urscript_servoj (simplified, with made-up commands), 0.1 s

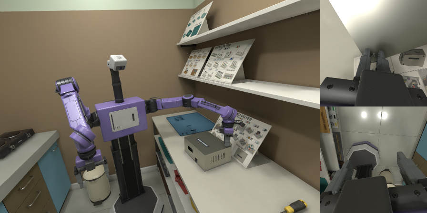R joints 156 7 4 103 7 -64 24, 500 -251 214, 0 0 -100, -1 -100 0, 94. L joints 101 62 73 62 -49 -104 -101, 562 528 136, 0 0 -100, -75 67 0, 16. Torso joints 786. Base. Camera 1103 -207 682, -85 43 -30, 47 88 -8
right: servoj([2.7286, 0.1239, 0.0720, 1.7916, 0.1272, -1.1135, 0.4267])
right: rq_move(0)
left: servoj([1.7669, 1.0878, 1.2665, 1.0771, -0.8604, -1.8070, -1.7651])
left: rq_move(211)
set_torso([0.786])
set_base([0.000, 0.000, 0.0000])

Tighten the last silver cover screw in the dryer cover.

right: servoj([2.7284, 0.1247, 0.0714, 1.7929, 0.1263, -1.1121, 0.4257])
left: servoj([1.8261, 1.0804, 1.1711, 1.0838, -0.8346, -1.7713, -1.1270])
set_base([0.000, 0.000, 0.0001])
